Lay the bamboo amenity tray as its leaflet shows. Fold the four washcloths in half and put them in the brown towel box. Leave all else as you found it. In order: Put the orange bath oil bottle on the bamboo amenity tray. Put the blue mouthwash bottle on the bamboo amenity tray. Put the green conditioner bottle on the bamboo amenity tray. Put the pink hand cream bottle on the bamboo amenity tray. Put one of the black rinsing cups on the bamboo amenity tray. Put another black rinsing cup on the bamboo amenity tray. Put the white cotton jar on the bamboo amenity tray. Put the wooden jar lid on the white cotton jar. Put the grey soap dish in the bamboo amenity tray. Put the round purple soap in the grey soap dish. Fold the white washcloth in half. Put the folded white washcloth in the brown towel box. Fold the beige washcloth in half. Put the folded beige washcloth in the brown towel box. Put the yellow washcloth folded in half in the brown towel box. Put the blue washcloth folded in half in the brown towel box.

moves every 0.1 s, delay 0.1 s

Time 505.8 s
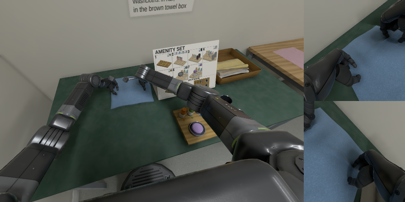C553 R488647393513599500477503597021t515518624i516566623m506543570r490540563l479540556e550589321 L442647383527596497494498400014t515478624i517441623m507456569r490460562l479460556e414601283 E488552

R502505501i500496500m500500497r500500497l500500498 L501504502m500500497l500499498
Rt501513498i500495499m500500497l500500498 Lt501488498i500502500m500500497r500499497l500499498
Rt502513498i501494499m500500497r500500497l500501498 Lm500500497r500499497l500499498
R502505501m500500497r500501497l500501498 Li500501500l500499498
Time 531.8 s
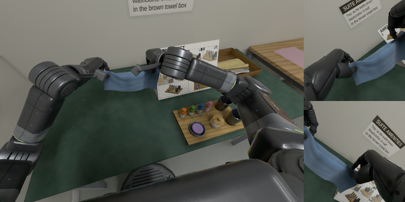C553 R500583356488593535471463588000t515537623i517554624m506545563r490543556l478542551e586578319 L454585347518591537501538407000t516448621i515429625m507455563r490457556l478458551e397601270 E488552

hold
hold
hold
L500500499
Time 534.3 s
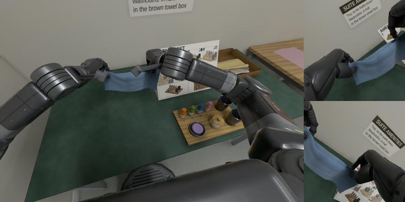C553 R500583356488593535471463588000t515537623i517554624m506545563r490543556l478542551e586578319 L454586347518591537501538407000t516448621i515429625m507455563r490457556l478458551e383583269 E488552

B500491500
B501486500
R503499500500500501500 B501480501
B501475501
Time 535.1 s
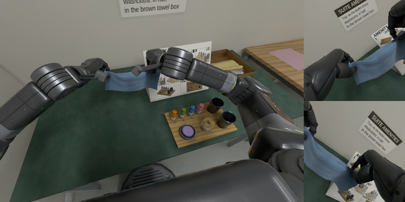C553 R501583356487593535471463588000t515537623i517554624m506545563r490543556l478542551e587579319 L454586347518591537501538407000t516448621i515429625m507455563r490457556l478458551e384583269 E488552

R502499499 B502452501
B502449501
B502444502
B502441502
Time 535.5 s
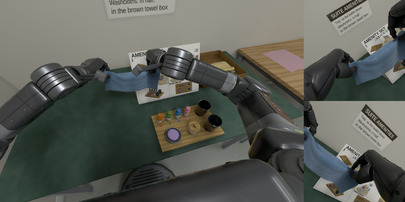C553 R500583356487593535471463588000t515537623i517554624m506545563r490543556l478542551e586579319 L454586347518591537501538407000t516448621i515429625m507455563r490457556l478458551e384583269 E488552

B502439502
B502436501
B502434502
B502432502
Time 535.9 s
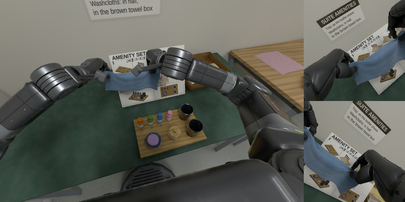C553 R500583356487593535471463588000t515537623i517554624m506545563r490543556l478542551e586579319 L454586347518591537501538407000t516448621i515429625m507455563r490457556l478458551e383583269 E488552

B502431502
B502430502
B502430502
B503430502
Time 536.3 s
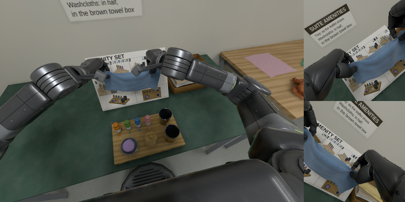C553 R500583356487593535471463588000t515537623i517554624m506545563r490543556l478542551e586579319 L454586347518591537501538407000t516448621i515429625m507455563r490457556l478458551e383583269 E488552

B503431502
B502431502
B502431502
B502435501
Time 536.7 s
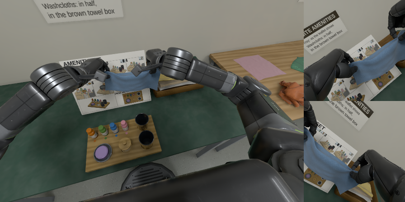C553 R500583356487593535471463588000t515537623i517554624m506545563r490543556l478542551e586579319 L454586347518591537501538407000t516448621i515429625m507455563r490457556l478458551e384583269 E488552

B502436501
B502439502
B502442502
B502445501
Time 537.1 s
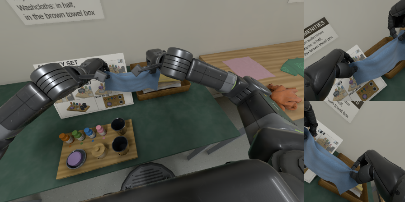C553 R500583356487593535471463588000t515537623i517554624m506545563r490543556l478542551e586579319 L454586347518591537501538407000t516448621i515429625m507455563r490457556l478458551e383583269 E488552

B502448501
B502452502
B501456502
B501459501
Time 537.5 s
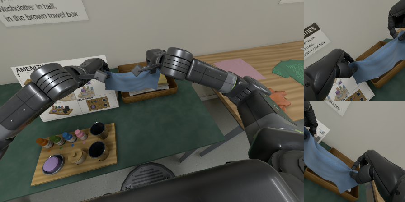C553 R500583356487593534471463588000t515537623i517554624m506545563r490543556l478542551e585579319 L454586347518591537501538407000t516448621i515429625m507455563r490457556l478458551e383583269 E488552

B501464500
B501470501
B501475501
B501479501
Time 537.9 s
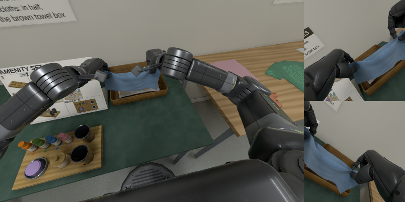C553 R500583356487593534471463588000t515537623i517554624m506545563r490543556l478542551e585579318 L454586347518591537501538407000t516448621i515429625m507455563r490457556l478458551e382583268 E488552

B500485500
B500491500
B500496500
hold
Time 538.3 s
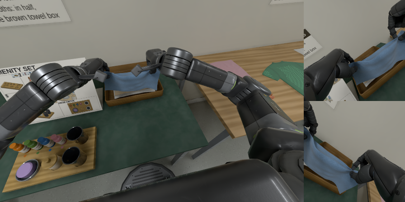C553 R500583356487593534471463588000t515537623i517554624m506545563r490543556l478542551e585579318 L454586347518591537501538407000t516448621i515429625m507455563r490457556l478458551e382583268 E488552

hold
hold
hold
hold
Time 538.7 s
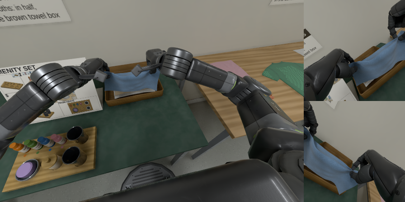C553 R500583356487593535471463588000t515537623i517554624m506545563r490543556l478542551e586579319 L454586347518591537501538407000t516448621i515429625m507455563r490457556l478458551e384583269 E488552

hold
hold
hold
hold
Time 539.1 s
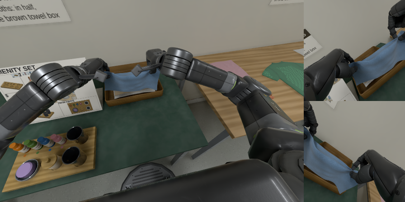C553 R500583356487593535471463588000t515537623i517554624m506545563r490543556l478542551e586579319 L454586347518591537501538407000t516448621i515429625m507455563r490457556l478458551e383583269 E488552

hold
hold
hold
hold
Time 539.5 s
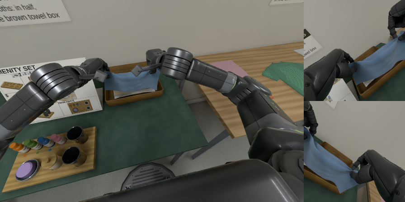C553 R500583356487593535471463588000t515537623i517554624m506545563r490543556l478542551e586579319 L454586347518591537501538407000t516448621i515429625m507455563r490457556l478458551e383583269 E488552

hold
R500499499 L500499499
R500499502 L500499503500499500500
R500500507500499500500 L500499507500498501500
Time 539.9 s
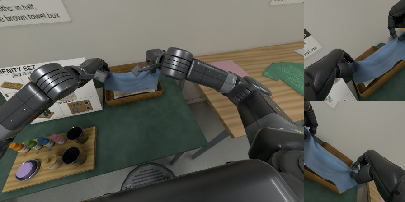C553 R500583356487593535471463588000t515537623i517554624m506545563r490543556l478542551e586579319 L454586348518591537501538407000t516448621i515429625m507455563r490457556l478458551e383583269 E488552

R500500511501498501500 L500499511501497501500
R500500515501498501500 L500500513501497501500
R499500517501498501500 L500500516501496501500
R498501520501498501500 L500500519502496501500
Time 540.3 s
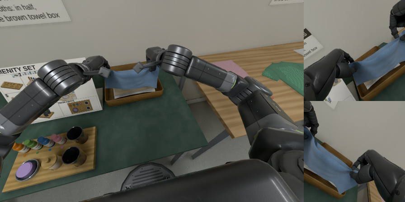C553 R500584362486593535469462587000t515537623i517554624m506545563r490543556l478542551e587579318 L453586353515591539505538408000t516448621i515429625m507455563r490457556l478458551e386584272 E488552

R498501522501498501500 L500502523502495501500t501492497
R498502525502497501500 L499503525502495501500
R496502529502497501500 L499503527502495501500
R495503532502498502500 L498503529502496501500
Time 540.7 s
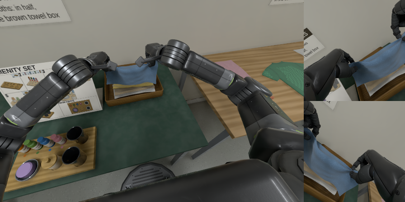C553 R499585371484592536466461586000t515537623i517554624m506545563r490543556l478542551e587579318 L453587362512590541510540409000t516449622i515429625m507455563r490457556l478458551e390585276 E488552

R494502532502499502500e493498504 L496503529503497501500
R493503532503499501500 L493504530503498501500e507498508
R491503531503499501500 L492506528503499501500
R491505530503500502500 L492506528503500501500
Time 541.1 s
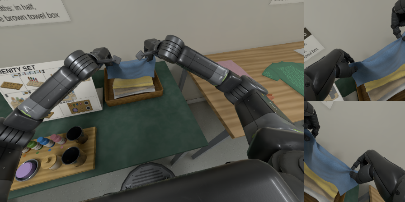C553 R496587385482591538465458584000t515537623i517554624m506545563r490543556l478542551e584579319 L451589375509589544512543411000t516449622i515430625m507455563r490457556l478458551e394585280 E488552

R492506530503500502500 L492508527503500501500
R492507530503500501500 L492509528504500500500
R492508530503500501500 L492512528504500500500
R492510529504500501500 L491513527504500500500
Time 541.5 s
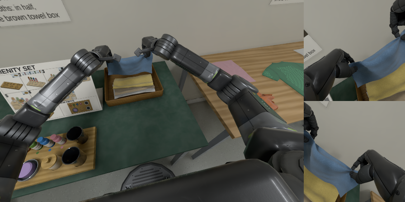C553 R492590398480589540466455582000t515537623i517554624m506545563r490543556l478542551e578580321 L448593387508588548512547412000t516449622i515430625m507455563r490457556l478458551e398585283 E488552

R493510529504500501500 L492512526504500500500
R493511529503500501500 L493511525
R492510528503500502500e481499505 L494510524503500501500e511498509
R492511526503500502500e480498504 L494510522504500501500e510498508
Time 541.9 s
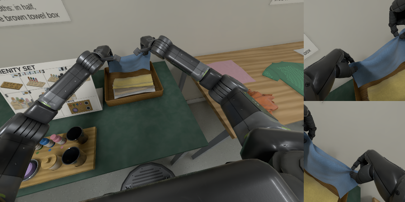C553 R489594410479587544466451581000t515537623i517554624m506545563r490543556l478542551e571580323 L445598398508586551512550414000t516449622i515430625m507455563r490457556l478458551e402586285 E488552

R493510523504500501500 L495509520504500500500
R493508521504501501500 L495510518503500500500
R494508518 L495510516503500500500
R494509517502500501500 L495511515
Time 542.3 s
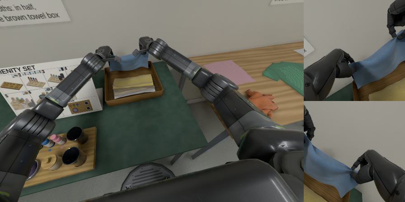C553 R486599420477585547467448579000t515537623i517554624m506545563r490543556l478542551e563580324 L442603407508584554511553416000t516449622i515430625m507455563r490457556l478458551e406586288 E488552

R496510514 L496512513
R497511512 L496513512501499501500
R498511509 L497513509
R498511506 L498512507
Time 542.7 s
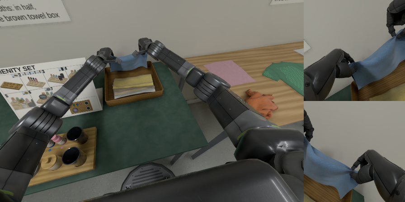C553 R485604427477584548467447578000t515537623i517554624m506545563r490543556l478542551e556579324 L441609413507583556511555417000t516449622i515430625m507455563r490457556l478458551e411586290 E488552

R499510504 L499510505
R499509503 L499508503
R499508502 L499507501
R499507501 L500506501
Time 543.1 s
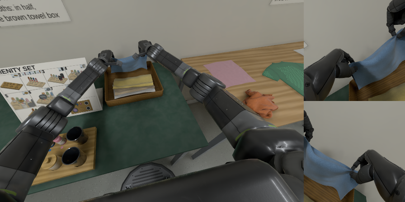C553 R484608429477584548467446578000t515537623i517554624m506545563r490543556l478542551e552580324 L440613415507583556511555417000t516449622i515430625m507455563r490457556l478458551e414587292 E488552

hold
hold
hold
hold
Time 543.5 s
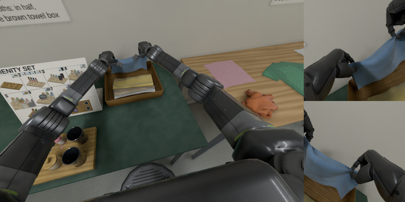C553 R484610429477584548467446578000t515537623i517554624m506545563r490543556l478542551e550580324 L440615416507583556511555417000t516449622i515430625m507455563r490457556l478458551e415588292 E488552

hold
L500499499
hold
R501500497 L500500498
R503502495 L501502496
R504505492 L501504493499500499500
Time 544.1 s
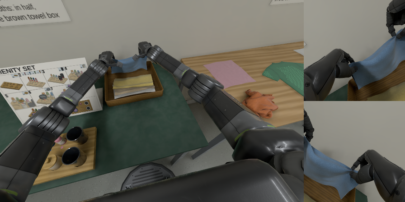C553 R484611429477584548467446578000t515537623i517554624m506545563r490543556l478542551e551581324 L440615415507583556511555417000t516449622i515430625m507455563r490457556l478458551e415588291 E488552

R504506490 L502505490
R503506487499500500500 L503506488499501500500
R503506485 L505507487499501500500
R504505483499500500500 L505506486499500500500
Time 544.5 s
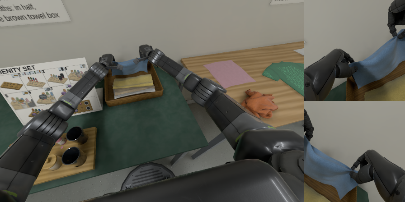C553 R485613425477585548468447578000t515537623i517554624m506545563r490543556l478542551e554584323 L441618412508583555511554416000t516449622i515430625m507455563r490457556l478458551e414590290 E488552

R504507482498500499500e513508496 L505506485498500499500
R505506483498500499500e513505497 L505504484498500499500
R505507484498500499500 L505503484498500500500
R506507484498500499500 L505503485498500500500
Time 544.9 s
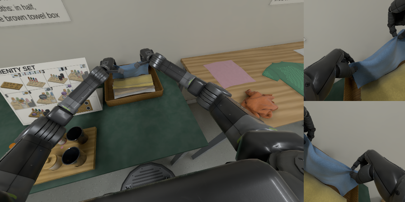C553 R487616419478586546467449580000t515537623i517554624m506545563r490543556l478542551e560588321 L443621406509585553512552415000t516449622i515430625m507455563r490457556l478458551e411594286 E488552

R505507484498500499500 L504504485498500500500e493503494
R505506484498500499500 L503505485498500500500e492503494
R503508483498500500500 L502505485498500500500
R503508483498500500500 L503505485498500499500t501491496
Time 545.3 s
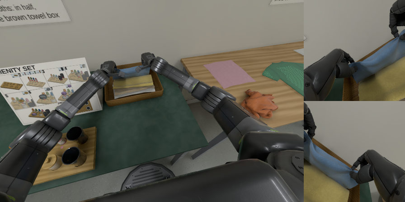C553 R489619412479588544467452581000t515537623i517554624m506545563r490543556l478542551e565591319 L444622400508586550512549414000t516449622i515430625m507455563r490457556l478458551e408596283 E488552

R504508483498500499500 L504504486498500499500
R505508484498500499500 L504505486498500500500
R505509484498500499500 L504506487497500500500
R503510484498500499500 L504507486
